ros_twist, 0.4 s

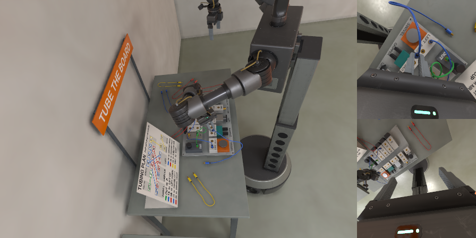R 381 -66 1402, 0 0 -100, 0 -100 0, 110. L 283 335 1012, -34 12 -93, 68 71 -16, 11. Base. Camera -26 1034 2083, 39 -51 -77, -89 -41 -18

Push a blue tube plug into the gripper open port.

right_twist: {linear: {x: 0.000, y: -0.001, z: 0.000}, angular: {x: 0.00, y: 0.00, z: 0.00}}
right_gripper: {position: 0.110}
left_twist: {linear: {x: 0.059, y: -0.086, z: -0.077}, angular: {x: 0.74, y: 0.34, z: 0.09}}
left_gripper: {position: 0.000}
cmd_vel: {linear: {x: 0.000, y: 0.000}, angular: {z: 0.000}}
